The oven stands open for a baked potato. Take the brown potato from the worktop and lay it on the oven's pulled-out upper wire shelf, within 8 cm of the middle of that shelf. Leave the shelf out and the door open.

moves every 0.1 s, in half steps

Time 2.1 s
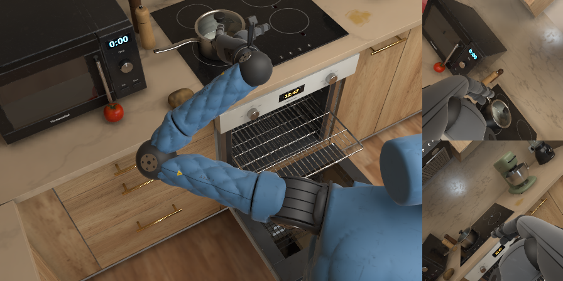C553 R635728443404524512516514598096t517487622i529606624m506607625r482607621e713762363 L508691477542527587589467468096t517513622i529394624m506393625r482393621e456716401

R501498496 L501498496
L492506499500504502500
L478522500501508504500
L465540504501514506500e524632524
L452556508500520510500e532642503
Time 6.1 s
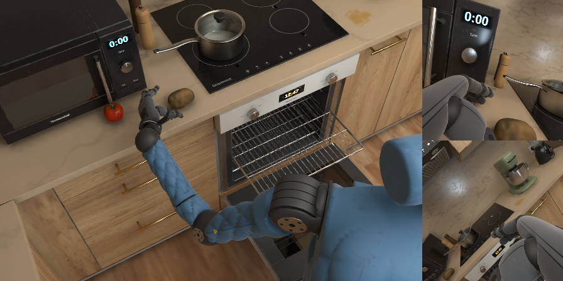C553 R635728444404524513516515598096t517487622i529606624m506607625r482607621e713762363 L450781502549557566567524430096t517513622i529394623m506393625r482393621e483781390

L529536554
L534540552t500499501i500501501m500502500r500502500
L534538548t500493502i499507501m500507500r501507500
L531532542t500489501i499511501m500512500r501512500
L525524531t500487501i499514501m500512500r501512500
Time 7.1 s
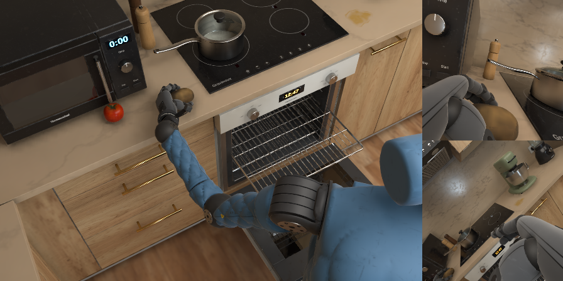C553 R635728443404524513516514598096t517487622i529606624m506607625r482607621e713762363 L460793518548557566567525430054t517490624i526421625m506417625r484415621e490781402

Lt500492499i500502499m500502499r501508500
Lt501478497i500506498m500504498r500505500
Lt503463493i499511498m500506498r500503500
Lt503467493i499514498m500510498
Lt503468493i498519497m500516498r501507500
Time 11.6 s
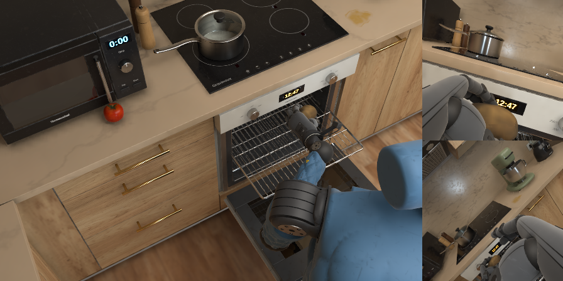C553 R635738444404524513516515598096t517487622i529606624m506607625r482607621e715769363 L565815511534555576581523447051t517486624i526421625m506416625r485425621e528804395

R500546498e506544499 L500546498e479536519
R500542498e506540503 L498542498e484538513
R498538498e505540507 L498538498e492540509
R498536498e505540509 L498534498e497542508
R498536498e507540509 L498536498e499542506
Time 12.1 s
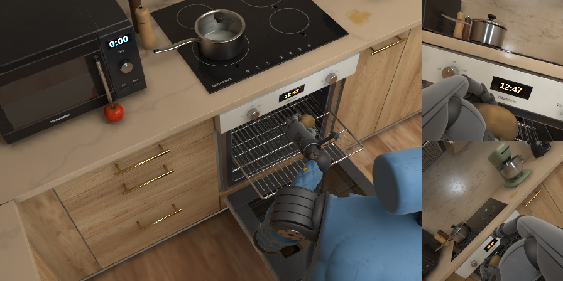C553 R636750444404524513516514598096t517487622i529606624m506607625r482607621e716781363 L565827511535555576581523446051t517486624i526421625m506416625r485425621e524815397

R498538498e507540507 L498540498e501542506
R498538498e505540507 L498538498e501542506
R500538498e505542507 L500536498e501542504
R500536498e505540509 L500534498e501542506
R498536498e507540509 L498536498e501542504
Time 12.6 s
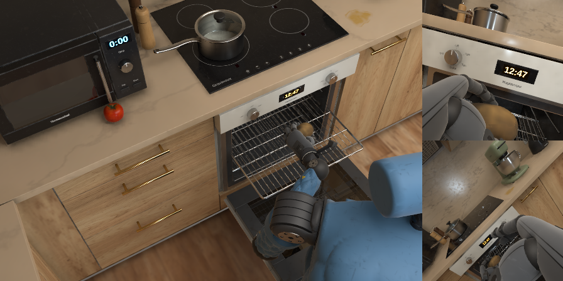C553 R636761444404524513516515598096t517487622i529606624m506607625r482607621e718792365 L565839511534555576581523446051t517486624i526421625m506416625r485425621e523827398

R498538498e507540509 L498536500500500500500e501542504
R498538498e504542511 L500536498e501544506
R498538498e504544511 L500536498e501544506
R498538498e506542511 L498536498e501544504
R498536498e506542511 L498538498e501544504
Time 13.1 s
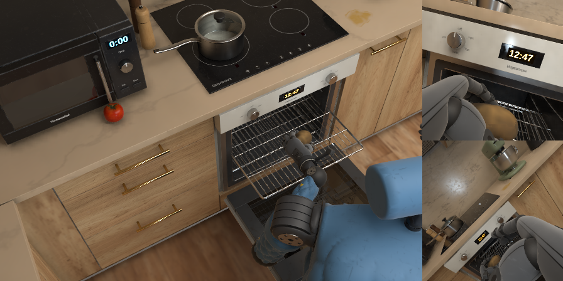C553 R635772444404524513516515598096t517487622i529606624m506607625r482607621e720803367 L565850511534555576581523446051t517486624i526421625m506416625r485425621e523839398

R499536496e506542511 L498536498e501544506
R499534496e506542511 L498532500e499544506
R499528496e507538517 L498526500e499542508
R499516496e506528515 L500516498e499532508
R497506495e503514509 Le501516506
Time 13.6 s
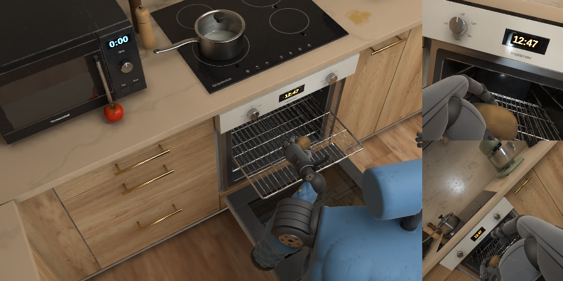C553 R636780444404524513516514598096t517487622i529606624m506607625r482607621e722814370 L565858511534555576581523446051t517486624i526421625m506416625r485425621e522851399

R497498495 L498494498
L498496498
hold
hold
L498500502
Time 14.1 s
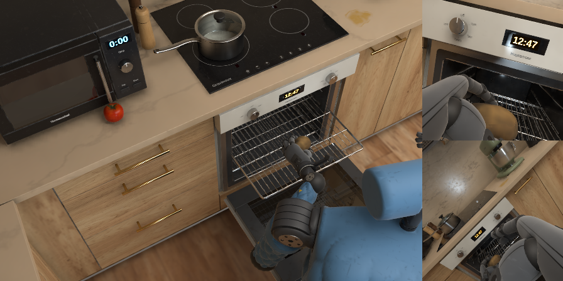C553 R635780443404524513516514598096t517487622i529606624m506607625r482607621e722814370 L565858511534555576581523447051t517486624i526421625m506416625r485425621e522851399

L493504515
L489510531
L484516546t502468492
L480522556
L477528567e505488552
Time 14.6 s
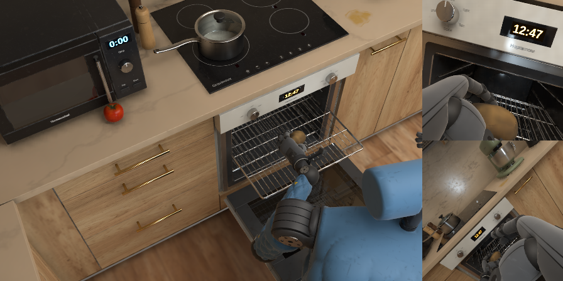C553 R635780443404524513516515598096t517487622i529606624m506607625r482607621e722814371 L561863523534555576581523446051t517486624i526421625m506416625r485425621e523850406

L474534573e508484558
L474536573e513482557
L477536565e517482554
L481532554e518484548
L485528542e518484539
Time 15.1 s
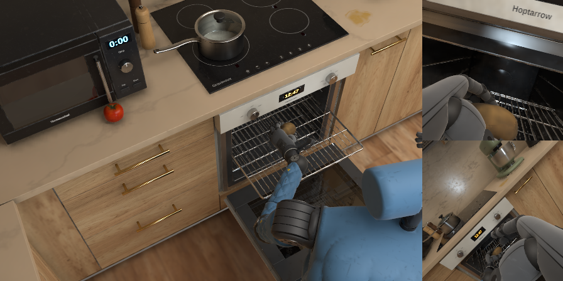C553 R635780443404524513516515598096t517487622i529606624m506607625r482607621e722814370 L556873541535555576581523446051t517486623i526421625m506416625r485425621e526846420

L489520529e517486531
L493514519e512490522
L497506508
hold
hold
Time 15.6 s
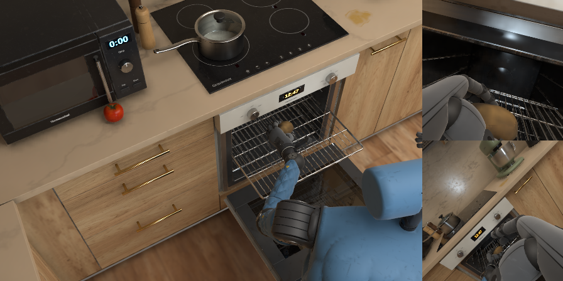C553 R635780443404524513516515598096t517487622i529606624m506607625r482607621e722814370 L554876545535555576581523446051t517486623i526421625m506416625r485425621e528844424

hold
hold
hold
L498496500
L498498502
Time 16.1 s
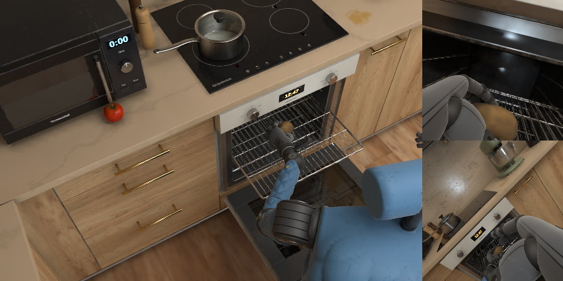C553 R635780443404524512516515598096t517487622i529606624m506607625r482607621e722814370 L554876545534555576581523446051t517486623i526421625m506416625r485425621e528844424

hold
L498496498
hold
hold
L500498498
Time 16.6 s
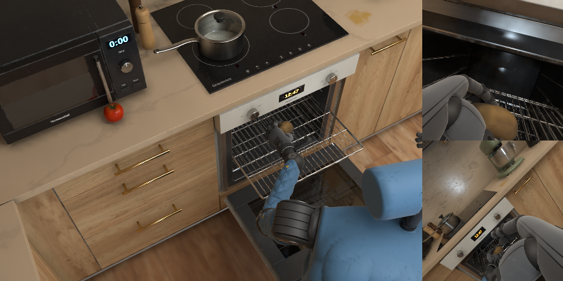C553 R635780443404524512516515598096t517487622i529606624m506607625r482607621e722814370 L554876545534555576581523446051t517486623i526421625m506416625r485425621e528844424

L500502498
L500506498
L498508498
L498508498
L500508500
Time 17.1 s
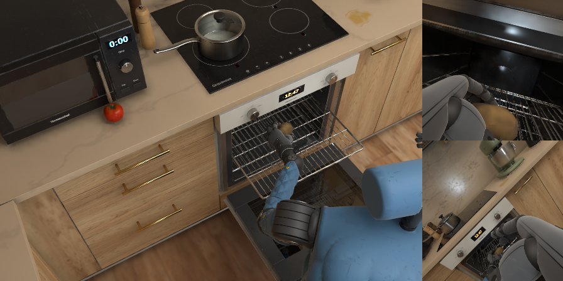C553 R635780443404524512516515598096t517487622i529606624m506607625r482607621e722814370 L554879545534555576581524446051t517486623i526421625m506416625r485425621e529844424

L500508500
L498496498500500500500
Lr499502500
hold
L500496498
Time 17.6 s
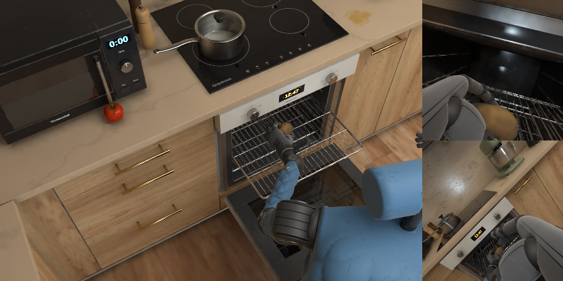C553 R635780443404524512516515598096t517487622i529606624m506607625r482607621e722814370 L554879545534555576581524446051t517486623i526421625m506416625r485425621e529844425

hold
hold
Lt503472494i499516497m500513497
L499496496500500498500t501488499i500507499m500506499r500501500
Lt500501500i500499500m500499500r500499500
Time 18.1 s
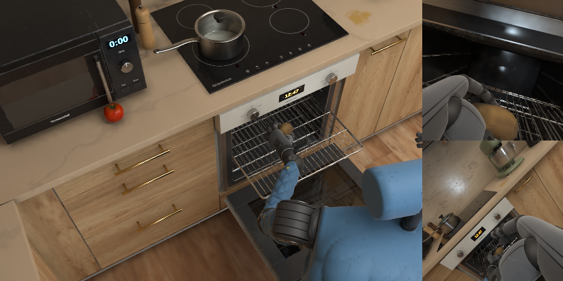C553 R635780443404524512516515598096t517487622i529606624m506607625r482607621e722814370 L554879545535555576581523447052t517487624i526421625m506416625r485424621e529844424

Lt500501500
L498494498t500501500i500498500m500498500r500498500
Lt500501500i500498500m500498500r500497500
L500492498t500503500i500495500m500495500r499494500
L500492498t501510500i501491500m500491500r499486500
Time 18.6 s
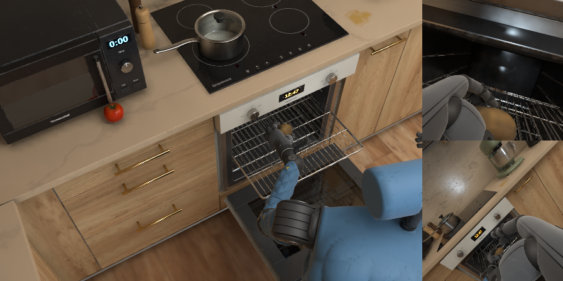C553 R635780443404524512516515598096t517487622i529606624m506607625r482607621e722814370 L554878545535555576581523447061t516491624i527416625m506412625r484419621e529844424

L497486493t501516499i501486500m500486500r498483499
L492480487t500516499i502484500m500484500r498484499
L490470478t500515498i501485499m500488500r499484500
L487458467
L488448453t500504499i500495499
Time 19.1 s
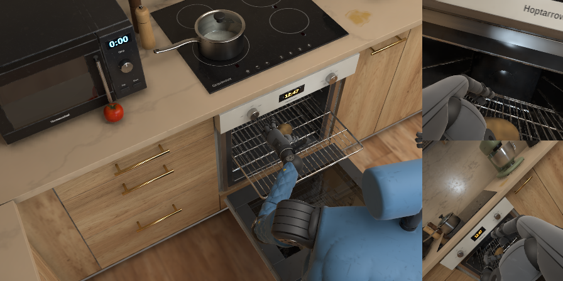C553 R635780443404524512516515598096t517487622i529606624m506607625r482607621e722814370 L552871539534555576581523447096t517513622i529395624m506394625r482394621e524846419

L494444442r500498500
L502446429e468510452
L512452419e472510447
L521464414e485512445
L528474418e499512447
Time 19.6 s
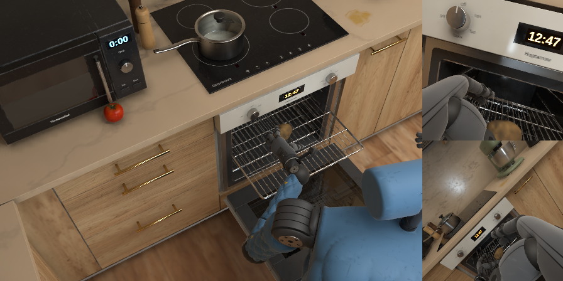C553 R635780443404524512516515598096t517487622i529606624m506607625r482607621e722814370 L554859518534555576581523447096t517513622i529395624m506394625r482393621e516849404

L530482430e506510454
L526488443e508508463
L519494457e509506473
L514496468e507504481
L507496483e504502490
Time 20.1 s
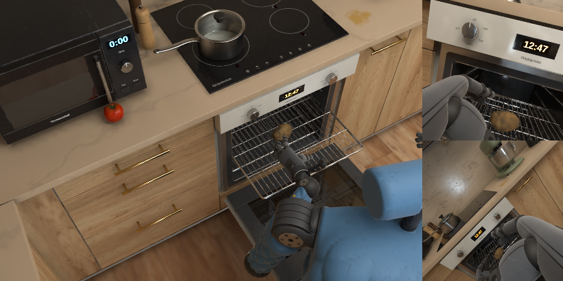C553 R635780443404524512516515598096t517487622i529606624m506607625r482607621e722814371 L560857505534555576581523447096t517513622i529395624m506394625r482393621e517851394

L503496494e502500500
hold
hold
hold
hold
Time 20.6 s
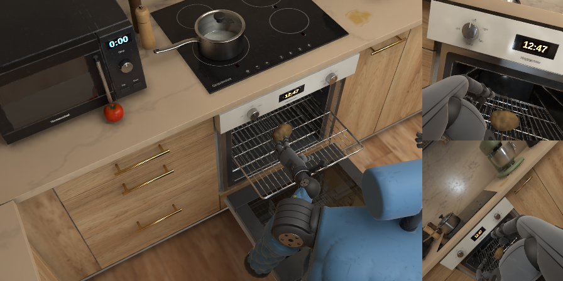C553 R635780443404524512516515598096t517487622i529606624m506607625r482607621e722814370 L560857505534555576581523447096t517513622i529395624m506394625r482393621e517851394

hold
hold
hold
hold
hold
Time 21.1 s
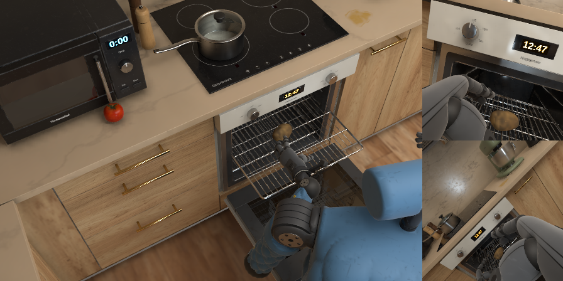C553 R635780443404524512516515598096t517487622i529606624m506607625r482607621e722814370 L560857505534555576581523447096t517513622i529395624m506394625r482393621e517851394

hold
L500498498
hold
hold
hold
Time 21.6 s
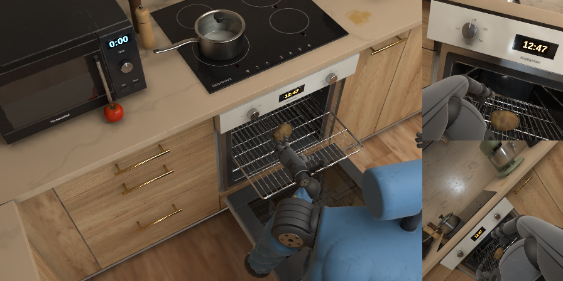C553 R635780443404524512516515598096t517487622i529606624m506607625r482607621e722814370 L560857505534555576581523447096t517513622i529395624m506394625r482393621e517851394

hold
hold
hold
hold
hold
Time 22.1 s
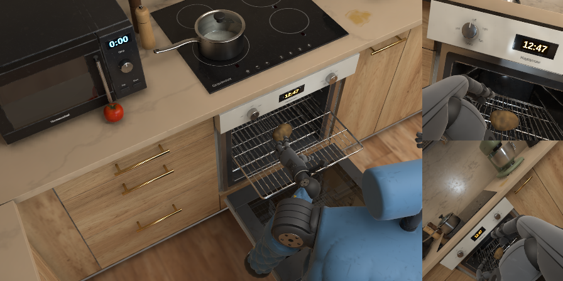C553 R635780443404524512516515598096t517487622i529606624m506607625r482607621e722814370 L560857505534555576581523447096t517513622i529395624m506394625r482393621e517851394

hold
hold
hold
hold
hold
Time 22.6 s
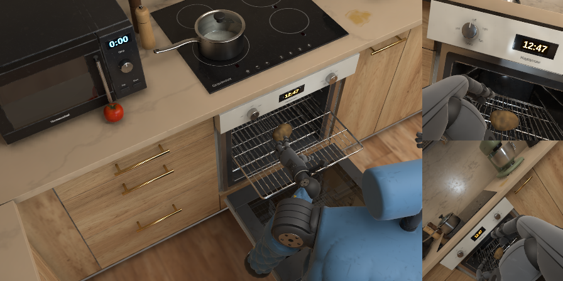C553 R635780443404524512516515598096t517487622i529606624m506607625r482607621e722814370 L560857505534555576581523447096t517513622i529395624m506394625r482393621e517851394

hold
hold
hold
hold
hold
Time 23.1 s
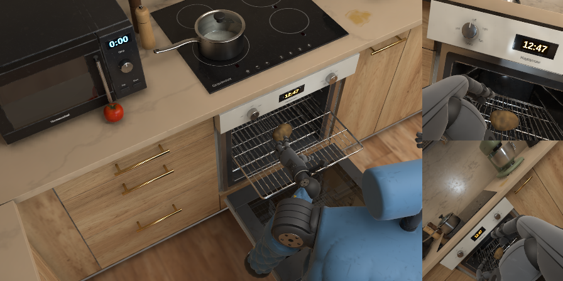C553 R635780443404524512516515598096t517487622i529606624m506607625r482607621e722814370 L560857505534555576581523447096t517513622i529395624m506394625r482393621e517851394

hold
hold
hold
hold
hold
